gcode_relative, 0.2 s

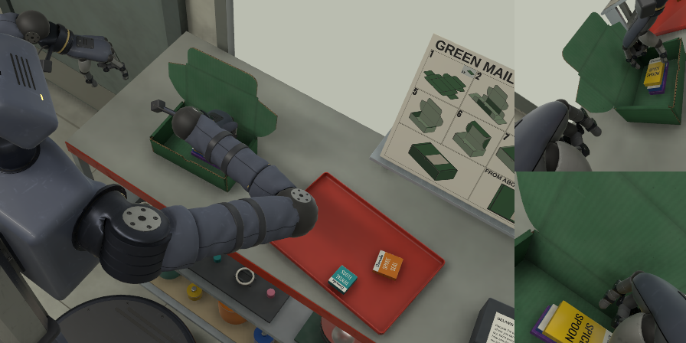R 500 -33 73, 0 1 -100, 100 6 0, 40, tips 15 9 125, 15 84 126, 7 43 74, -10 41 66, -21 39 59. L 445 243 170, 12 -12 -99, -69 70 -17, 41, tips 15 -9 125, 15 -85 125, 6 -44 74, -10 -40 66, -21 -39 59. Base. Camera -230 -676 1370, 46 32 -83, 58 -81 1

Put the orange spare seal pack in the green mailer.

T1 G91 G1 X-0.4 Y-18.3 Z28.0 A-0.4 B-0.1 C0.5 S41.2
T1 M100 (thumb) 0.0 -1.1 0.0
T2 G91 G1 X0.0 Y0.0 Z0.0 A0.0 B0.0 C0.0 S41.1
